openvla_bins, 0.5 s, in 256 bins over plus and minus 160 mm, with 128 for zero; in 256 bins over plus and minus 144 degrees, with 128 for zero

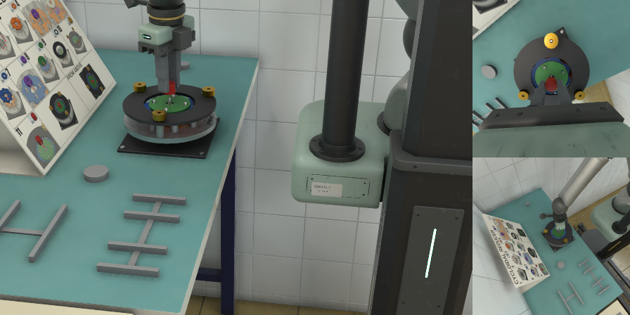R -128 -141 1274, -1 87 49, 55 -40 73, 23. Camera 614, 1 -87 -49

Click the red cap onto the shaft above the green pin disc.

128 131 130 128 128 128 1
